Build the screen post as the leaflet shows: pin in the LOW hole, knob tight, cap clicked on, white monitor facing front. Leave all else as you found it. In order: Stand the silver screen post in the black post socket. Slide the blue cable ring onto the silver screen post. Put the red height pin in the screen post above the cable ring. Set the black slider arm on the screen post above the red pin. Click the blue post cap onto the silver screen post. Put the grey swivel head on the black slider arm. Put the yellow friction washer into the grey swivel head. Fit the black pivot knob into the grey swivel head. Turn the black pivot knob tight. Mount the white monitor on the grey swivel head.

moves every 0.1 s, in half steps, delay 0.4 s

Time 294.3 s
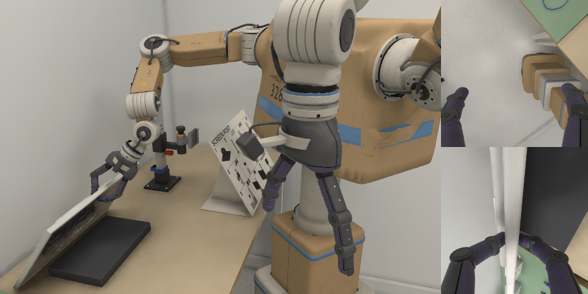C520 R411621483438578492577559477007t500484645i500508644e452529533 L523562350501600502453499588126t500575646i500426647e578472353

R471480510497500486500
R471480510495500486500
R469480512495500486500
R469482512497500486500t500527485i500462473
R469484512497500488500
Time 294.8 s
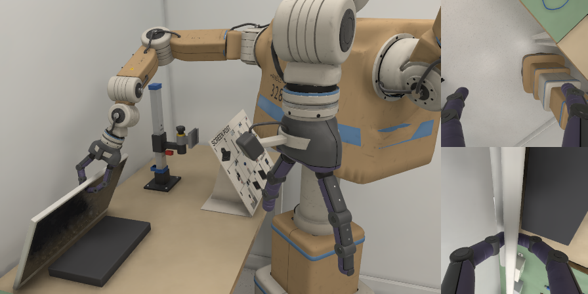C520 R402615485452587488586544474007t500484645i500507644e453525538 L523562350501600502453499588126t500575646i500426647e578472353

R469484510497500488500
R469486510495500488500
R471488510495500488500
R471490512497500486500
R473494514499502488500
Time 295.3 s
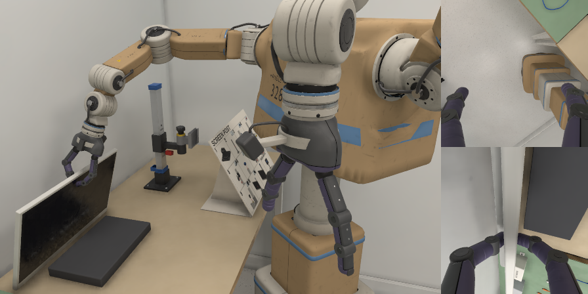C520 R393612488465592484591530473007t500484645i500507644e453523536 L523562350501600502453499588126t500575646i500426647e578472353

R477494510497500492500
R484494507498500494500t500528484i500463474
R492494504
R498494502500500500500
hold
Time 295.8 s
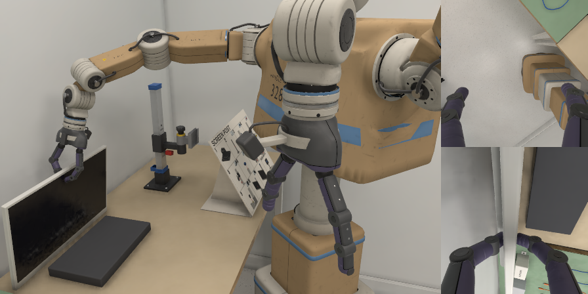C520 R385610491477595480594516472007t500483645i500507644e452526523 L523562350501600502453499588126t500575646i500426647e578472353

hold
hold
R506494500
R506492500i500464475
R506488500
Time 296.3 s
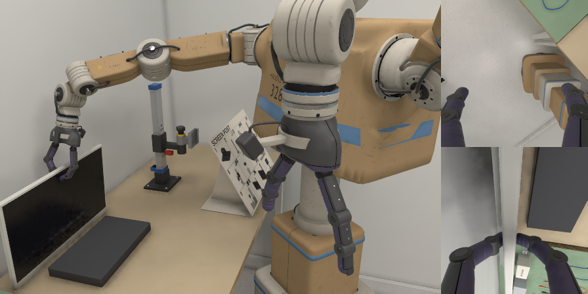C520 R381610492481596479595512472007t500483645i500507644e453532514 L523562350501600502453499588126t500575646i500426647e578472353

R508484499500500500500
R508480499
R506476502500500500500
R508472501
R510472501498500500500
R510474501498500500500i500462471
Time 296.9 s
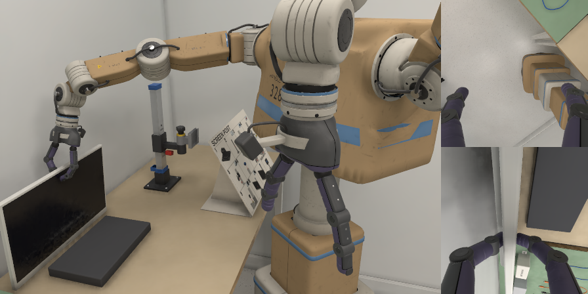C520 R382609492482596479595512472007t500483645i500507644e453531514 L523562350502600502453499588126t500575646i500426647e578472353

R508476501500500500500
R508478499
hold
hold
hold
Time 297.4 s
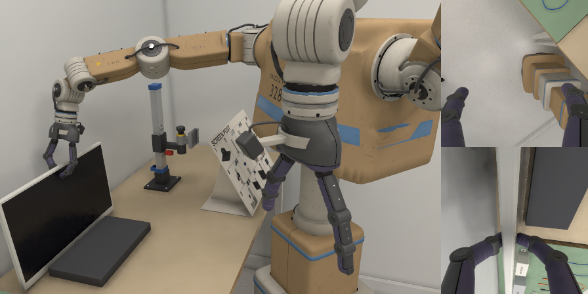C520 R382607492484596478595510472007t500484645i500508645e453530514 L523562350501600502453499588126t500575646i500426647e579472353

hold
hold
hold
hold
hold
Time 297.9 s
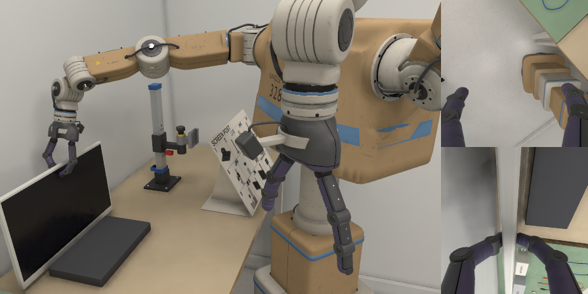C520 R382606491484596478595509472007t500484645i500508645e453530513 L523562350502600502453499588126t500575646i500426647e579472353

hold
hold
hold
hold
hold
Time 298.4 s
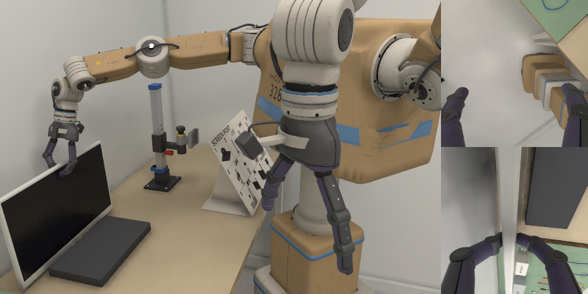C520 R382606491484596478595509472007t500484645i500508645e453530513 L523562350502600502453499588126t500575646i500426647e579472353

hold
hold
hold
hold
hold
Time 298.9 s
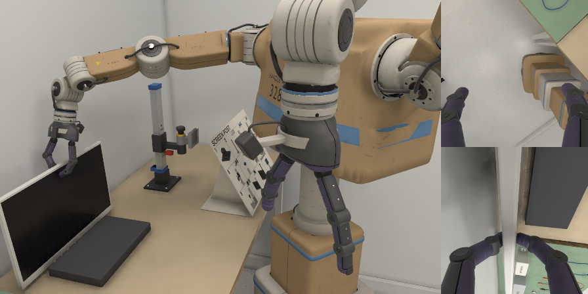C520 R382606491484596478595509472007t500484645i500508645e453530513 L523562350502600502453499588126t500575646i500426647e579472353

R510480501 L504496500
R510470503e500482502 L504486500e488490501
R508458503e500466504 L506470500e490474501
R510440503e498448506 L506456500e490462501
R512430501e500444504 L506450500e490458503
